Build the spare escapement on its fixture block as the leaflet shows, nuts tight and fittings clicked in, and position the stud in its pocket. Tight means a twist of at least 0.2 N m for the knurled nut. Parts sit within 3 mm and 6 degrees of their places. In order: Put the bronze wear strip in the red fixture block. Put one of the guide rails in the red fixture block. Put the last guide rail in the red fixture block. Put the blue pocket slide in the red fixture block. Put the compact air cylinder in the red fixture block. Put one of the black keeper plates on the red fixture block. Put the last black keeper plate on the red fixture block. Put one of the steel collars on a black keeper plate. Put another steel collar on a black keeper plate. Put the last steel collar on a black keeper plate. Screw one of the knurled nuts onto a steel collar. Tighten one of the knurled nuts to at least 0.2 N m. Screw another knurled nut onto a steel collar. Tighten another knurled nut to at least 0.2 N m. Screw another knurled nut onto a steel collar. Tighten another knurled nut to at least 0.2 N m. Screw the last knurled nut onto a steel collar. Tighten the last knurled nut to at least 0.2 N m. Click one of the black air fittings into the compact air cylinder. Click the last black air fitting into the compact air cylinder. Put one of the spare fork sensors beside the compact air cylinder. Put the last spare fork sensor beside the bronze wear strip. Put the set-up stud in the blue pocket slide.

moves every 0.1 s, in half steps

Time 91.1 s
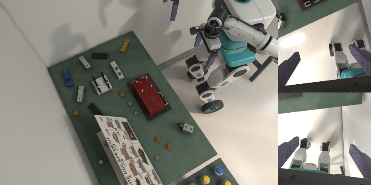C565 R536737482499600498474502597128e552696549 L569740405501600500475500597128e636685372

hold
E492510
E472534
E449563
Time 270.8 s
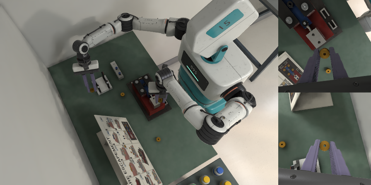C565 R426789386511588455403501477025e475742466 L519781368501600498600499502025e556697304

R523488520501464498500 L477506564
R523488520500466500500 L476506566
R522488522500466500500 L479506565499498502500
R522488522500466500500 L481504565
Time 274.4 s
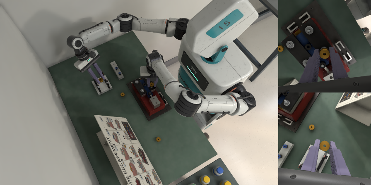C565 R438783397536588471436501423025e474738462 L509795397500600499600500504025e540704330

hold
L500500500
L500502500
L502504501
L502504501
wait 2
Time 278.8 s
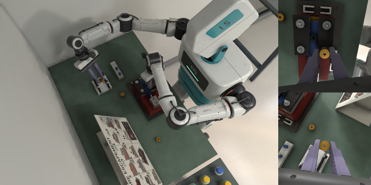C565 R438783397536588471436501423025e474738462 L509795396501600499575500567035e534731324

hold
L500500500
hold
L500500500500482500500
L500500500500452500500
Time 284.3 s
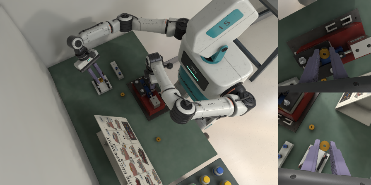C565 R437783397536588471436501423025e474738462 L511796397498600500513500401025e536715326

L503502499498600499500
L503502499498600499500
L503502499498600499500
L503502499498600499500
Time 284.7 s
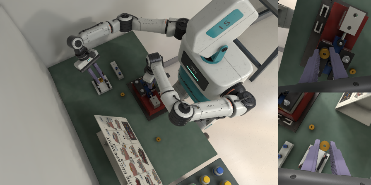C565 R437783397536588471436501423025e474738462 L512796396498600501441500419025e535719325

L503502499498600499500
L501502498498600499500
L501502496498600499500
L501500496498600499500
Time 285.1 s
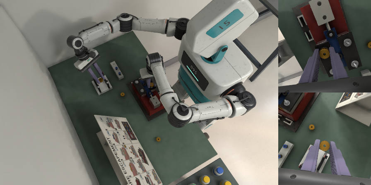C565 R438783397536588471436501423025e474738462 L512796395499600501402500482025e535723325

L501500496498598499500
L501502496500598500500
L501502496500598500500
L501502496498598499500
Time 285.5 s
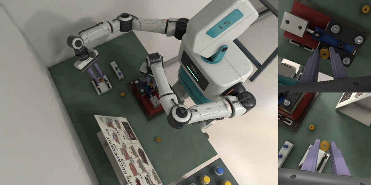C565 R438783397536588471436501423025e474738462 L511796394500600501416500554025e534726324

L501502498498598499500
L501500498500598500500
L499500497500600500500
L499500497497600501500
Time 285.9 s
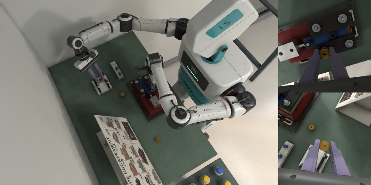C565 R438783397536588471436501423025e474738462 L509796394501600501477500597025e534728324

L499500497499598502500
L498500499500598500500
L500500500498598499500
L500500500500596500500
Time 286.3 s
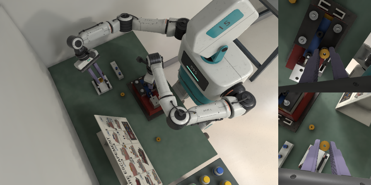C565 R438783397536588471436501423025e474738462 L509796395501600500549500587025e534730324

L500500500500584500500
L500500500500566500500
L500500500500538500500
hold
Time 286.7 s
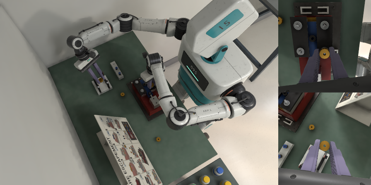C565 R438783397536588471436501423025e474738462 L509796396501600499580500560025e534731324

hold
L500500500500500500515
L500500500500500500509
hold
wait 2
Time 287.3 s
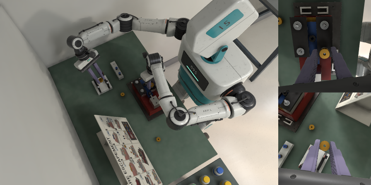C565 R438783397536588471436501423025e474738462 L509796396501600499580500560034e534731324

hold
L500498500500498500500
L500498500500484500500
L499498502500468500500
L499500502500448500500
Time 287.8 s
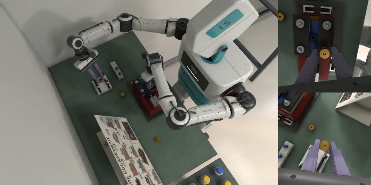C565 R438783397536588471436501423025e474738462 L509795396501600499572500570034e534731324

L500500500500430500500
L500500500500416500500
L502500501500406500500
L502500501500400500500
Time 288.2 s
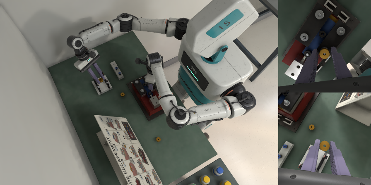C565 R438783397536588471436501423025e474738462 L509795395501600500518500598034e534729324

L500500500500400500500
L498500499500400500500
L500500500500400500500
L500500500500400500500
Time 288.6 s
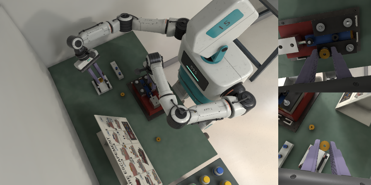C565 R438783397536588471436501423025e474738462 L510795394501600500444500583034e534727325

L500500500500400500500e503482499
L500500500502400501500
L500500500502400501500
L501502498500400500500
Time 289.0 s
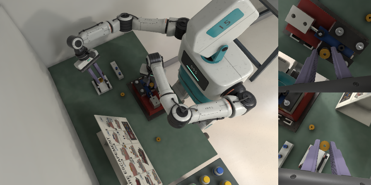C565 R438783397536588471436501423025e474738462 L511796394500600501402500521034e534724324

L500500500500400500500
L500500500500400500500
L500500500500400500500
L500500500500400500500
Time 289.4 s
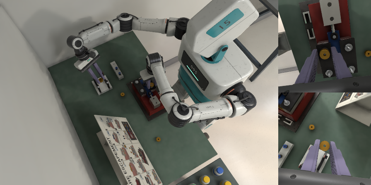C565 R438783397536588471436501423025e474738462 L512796395499600501415500447034e535721325

L500500500500400500500
L500500500500400500500
L500500500499400502500
L500500500499400502500e506476506
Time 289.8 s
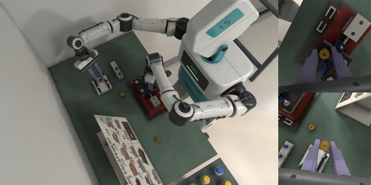C565 R438783397536588471436501423025e474738462 L512796396499600500476499403034e536718326

L500500500500400500500
L500498500500400500500
L500498500500400500500
L500500500500400500500
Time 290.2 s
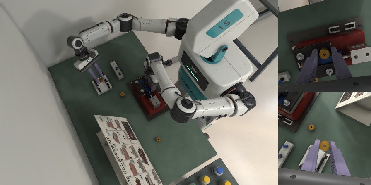C565 R438783397536588471436501423025e474738462 L511795397499600499550499414034e537713327

L500500500500400500500
L502500501500400500500
L500500500500404500500
L500500500500416500500
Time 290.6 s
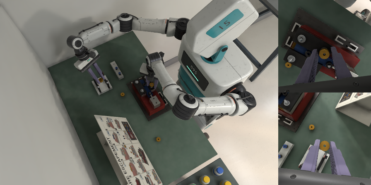C565 R438783397536588471436501423025e474738462 L510796397500600498596500472034e538708329

L500500500500432500500
L500500500500462500500
L500500500500488500500
hold
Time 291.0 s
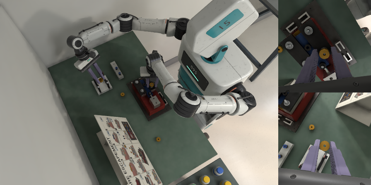C565 R438783397536588471436501423025e474738462 L509796397500600499600500504034e539706330

L500500500500500500466
hold
hold
hold
hold
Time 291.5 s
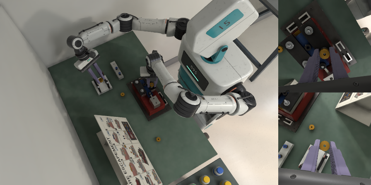C565 R438783397536588471436501423025e474738462 L509796397500600499600500504025e539706330

hold
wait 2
L500500500500516500500
L502502501500534500500
L500502500500554500500
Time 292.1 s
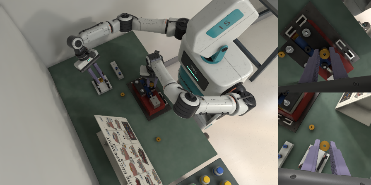C565 R438783397536588471436501423025e474738462 L510796397500600498599500486025e539706330

L500502500500570500500
L500502500500584500500
L502502501500596500500
L502502501500600500500
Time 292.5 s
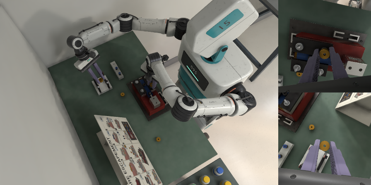C565 R438783397536588471436501423025e474738462 L511796397499600499569500428025e537711328

L502502501500600500500
L500502500500600500500
L500502500500600500500
L500502500500600500500
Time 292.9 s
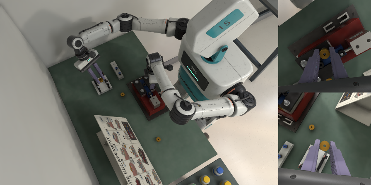C565 R438783397536588471436501423025e474738462 L512796397498600500500500400025e536716326

L500502500500600500500
L500502500500600500500
L502502501498600499500
L502502501498600499500
